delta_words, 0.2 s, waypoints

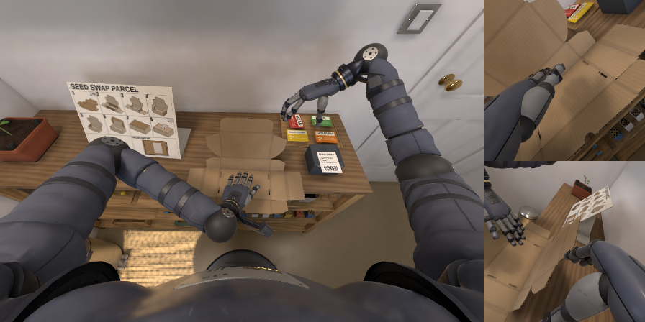R 198 393 429, -16 97 -18, -98 -15 9, 96, tips 20 -10 124, 21 103 125, 4 107 125, -13 108 121, -29 106 101. L 0 578 212, 3 99 10, -26 10 -96, 30, tips 55 -104 74, 27 -144 97, 4 -154 102, -17 -145 98, -40 -123 85. Base. Head 0 56. Camera 1463, 0 83 56, 100 0 0

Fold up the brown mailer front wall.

R left 2 down 2 near 7 tipaway 1 tipright 1 close 4t495504501i500497500m500495500r500494500l502495504 L left 1 down 3 near 4 tipaway 1 close 1t500500500i500500500m500500500r500500500l500500500 B500500500
